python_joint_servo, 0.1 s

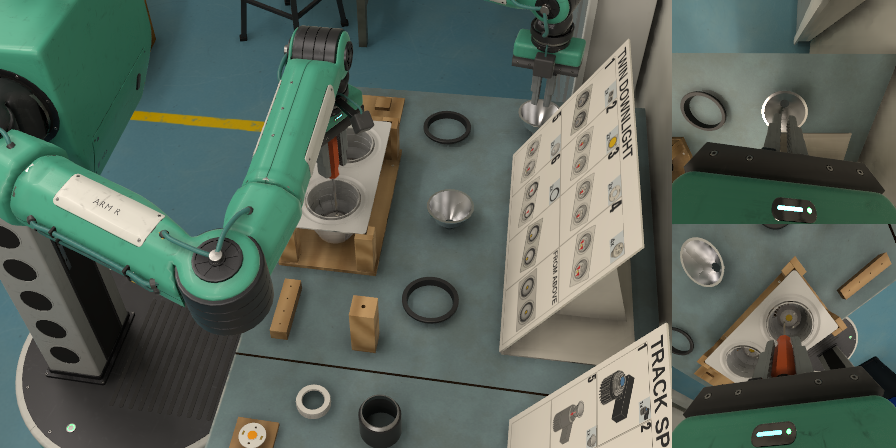R joints 86 24 -81 111 -92 98 -61, 490 -29 950, 1 0 -100, -54 -84 -1, 25. L joints 83 20 -79 42 -100 91 -78, 806 251 881, 0 0 -100, 98 -17 0, 9. Torso joints 570. Base. Camera 738 -957 1868, -18 65 -74, 98 19 -6
right.servo_j([1.498, 0.417, -1.408, 1.943, -1.602, 1.718, -1.058])
right.gripper.move(0.025)
left.servo_j([1.456, 0.350, -1.384, 0.738, -1.751, 1.589, -1.369])
left.gripper.move(0.009)
torso.move(0.570)
base.move(0.000, 0.000, 0.000)

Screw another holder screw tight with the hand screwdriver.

right.servo_j([1.496, 0.418, -1.410, 1.942, -1.606, 1.716, -1.059])
right.gripper.move(0.000)
left.gripper.move(0.010)
